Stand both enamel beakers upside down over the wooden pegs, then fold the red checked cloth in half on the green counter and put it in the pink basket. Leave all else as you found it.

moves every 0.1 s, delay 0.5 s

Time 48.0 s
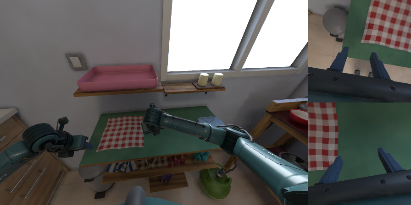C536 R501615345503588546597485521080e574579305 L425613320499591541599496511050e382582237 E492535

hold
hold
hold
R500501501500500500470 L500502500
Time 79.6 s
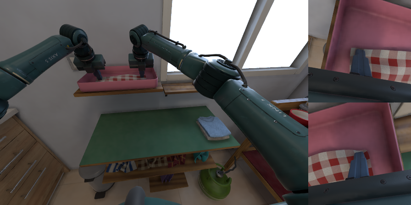C535 R486552388493588547599500513000e543526314 L433552381494588547599500513000e408531291 E492535

R501470490 L502469491
R501467487 L501467487
R501468486 L502468486
R501471486 L502472486
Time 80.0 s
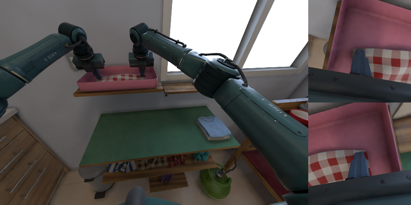C536 R486551388494588547599500513000e543525314 L432551381494588547599500513000e408531290 E492535

R502479490 L502480489
R501488494 L501487493
R500495497 L500494498
hold
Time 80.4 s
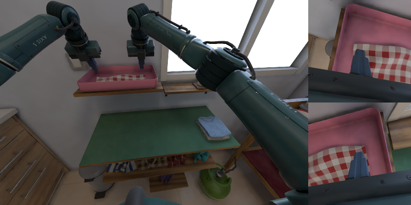C536 R487538384494588547599500513000e542519312 L433537376494588547599500513000e409524290 E492535

R500500500
hold
R501500500500500500540 L500500499500500500540
R501500496500500500540 L500500495500500500540
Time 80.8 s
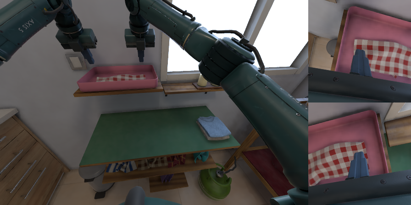C536 R487530380494588547599500513000e543514311 L434529372494588547599500513000e408520288 E492535

R503500491500500500540 L499500490500500500540
R505499484500500500540 L499499483500500500540
R508499476500500500540e525500504 L498498476500500500540
R510498470499500500534 L498497469500500500534
R511498466499500500500 L498496464
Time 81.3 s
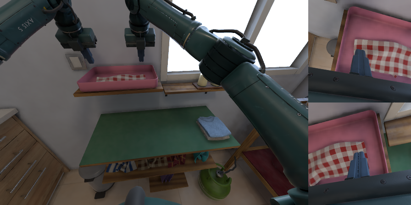C536 R487529379494588547599500513004e543514311 L434529372494588547599500513003e408519288 E492535

R511497464e526499500 L498497463e478496480
R511497465e526491496 L498497463e479491477
R510498468e523487494 L498497467e482491478
R509498473e519487493 L499498472e486494483
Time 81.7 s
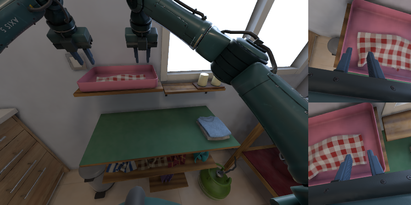C536 R490529371494588547599500513040e551514312 L433528363493588547599500513039e403520285 E492535

R506499481e513489494 L499499480e491496488
R503499489e507493496 L499499488e495497492
R501500495e503496498 L500500495e498497496
L500500499
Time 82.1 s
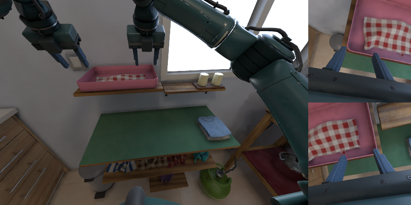C536 R495527356494588547599500513060e563513312 L432527347493588547599500513059e393519276 E492535

hold
hold
hold
hold
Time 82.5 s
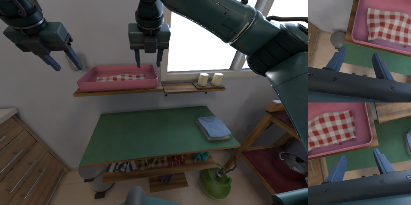C536 R498527348494588547599500513060e569509310 L432526339494588547599500513059e388518270 E492535

hold
hold
hold
hold
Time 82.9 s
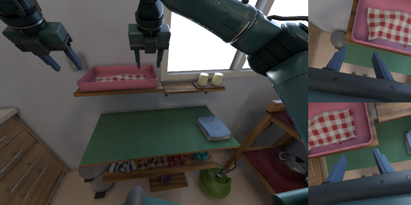C536 R498527348494588547599500513060e569508310 L432527339494588547599500513059e388517269 E492535

hold
hold
hold
hold
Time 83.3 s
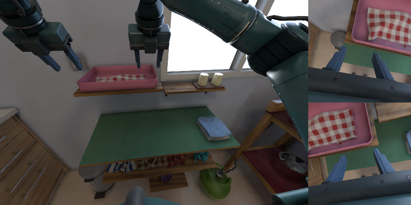C536 R498527348494588547599500513060e569508310 L432527339494588547599500513059e388517270 E492535

done
